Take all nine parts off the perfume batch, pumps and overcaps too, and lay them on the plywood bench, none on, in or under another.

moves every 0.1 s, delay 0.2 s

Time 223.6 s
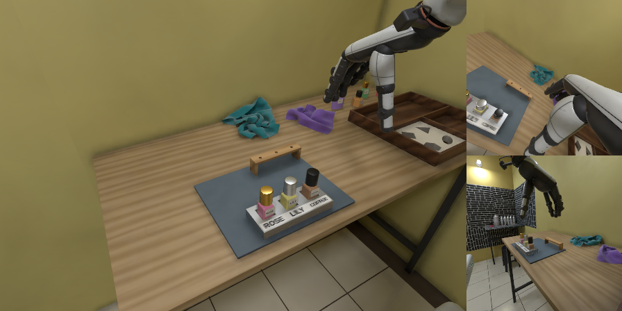C535 R563571392500600500457500590136t521485675i530648677m506649678r482650673l460647646e581497261

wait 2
Ri501500500m501500500r500485502l500497502
Ri503500500m502500500r501441491l502469509
Rm503500500r502417458l509424494
Ri502501500r503433425l510415454
Rr502471437l506449436
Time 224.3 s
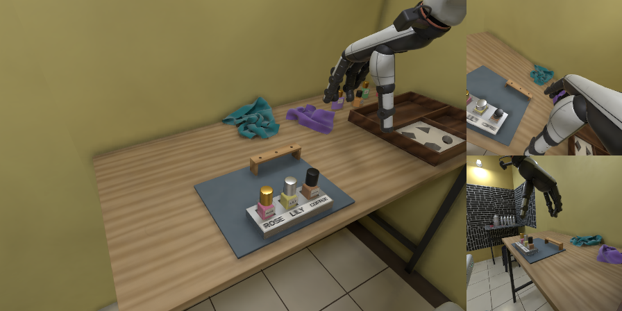C535 R563571392500600500457500590136t521485675i532648677m507649678r483604669l462624654e581497261

Rl501488453
R500500500r501500493l500502483
Ri501499500r501500497l501502492
R498501499t500503501i501498501m500499500l501501495
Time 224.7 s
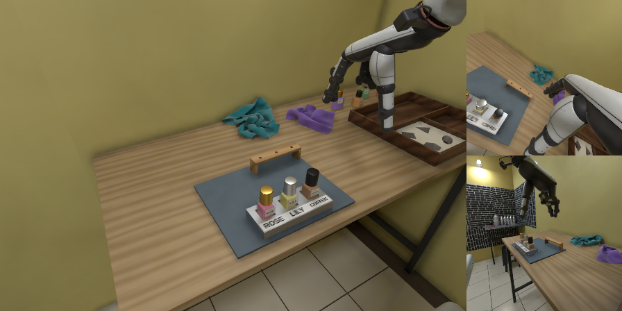C535 R563571392500600500457500590136t521484675i533648677m509649678r485557596l469554590e581497261

R495503497t500509502i500497501m500495500r500500496
R491506494t500504501i500498499r500500499
R486508492t500503500i500497500m500495500
R484510490t500504500i500498499m500495500
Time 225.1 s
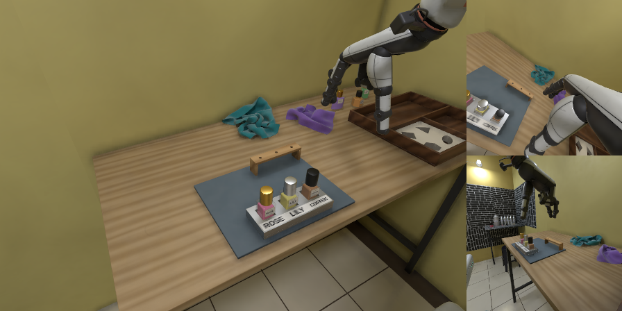C535 R562573391500600500457500590133t522490677i534644679m509646678r486557593l470556585e582497261

R484512490i500496500m500495500
R484512490t500505500i500496500m500495500
R485512490t500504500i500495500m500495500
R486511491t500509500i500491500m500490500
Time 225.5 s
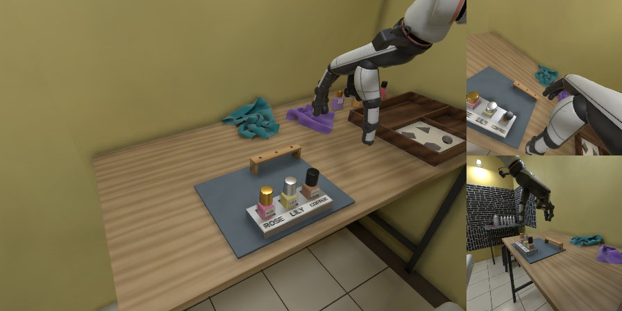C535 R555577387500600500457500590123t522495677i533638678m509640678r486557593l470556585e583498258

R485511492t500506501i500498500m500497500l500500499
R484512491t500518501i500492501m500491500r499501497l500500497
R484512490t500501500i500497500m500496500r499501501l501500500
R484511490t500503499i500491500m500491500l501500501
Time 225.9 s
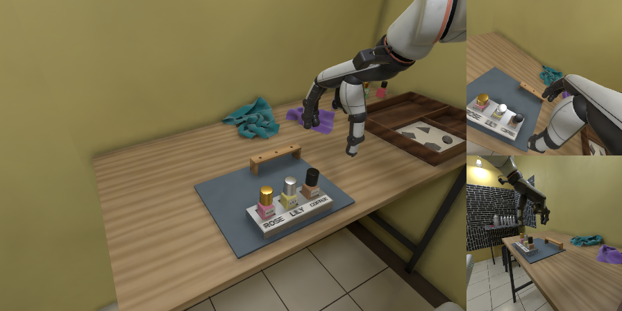C535 R548583383500600500457500590107t522504677i533632678m509632678r486557593l470556584e585498256

R484511491t500504499i500492499r500500502
R487509493i500490499m500495500
R491506494t500502500i500496500m500495500
R495503496t500503500i500497500m500495500
